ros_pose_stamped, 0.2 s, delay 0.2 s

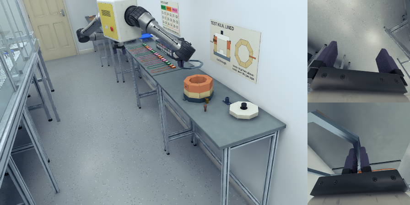R 344 -235 959, 0 0 -100, -97 25 0, 11. L 170 522 952, 0 0 -100, 50 -87 0, 94. Base. Camera -732 -1691 1636, 42 77 -48, 84 -53 -12
right_pose: {position: {x: 0.3444, y: -0.2346, z: 0.9587}, orientation: {x: 0.613, y: -0.790, z: -0.002, w: 0.002}}
right_gripper: {position: 0.0107}
left_pose: {position: {x: 0.1697, y: 0.5224, z: 0.9517}, orientation: {x: -0.966, y: -0.260, z: 0.001, w: 0.000}}
left_gripper: {position: 0.0940}
base: {forward: 0.0000, left: 0.0000, turn_left: 0.000}

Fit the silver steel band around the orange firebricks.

right_pose: {position: {x: 0.3201, y: -0.2745, z: 1.0088}, orientation: {x: 0.565, y: -0.825, z: 0.002, w: 0.000}}
right_gripper: {position: 0.0000}
left_pose: {position: {x: 0.1697, y: 0.5222, z: 0.9517}, orientation: {x: -0.966, y: -0.260, z: 0.001, w: 0.000}}
base: {forward: 0.0001, left: -0.0001, turn_left: 0.000}
